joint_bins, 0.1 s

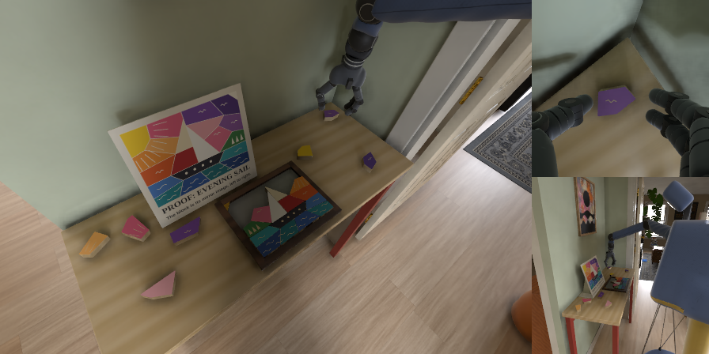R joints 107 39 -126 81 -63 10 -119, 917 -400 49, 12 -4 -99, -31 -95 0, 71, tips 0 -48 176, 15 46 178, -15 46 178. Torso joints 682. Base. Camera 249 84 629, 57 -21 -80, -26 -96 7

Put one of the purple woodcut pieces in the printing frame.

127 128 128 128 129 127 128 120 128 128 128 128 128 128 128 128 128 128 128 128 128
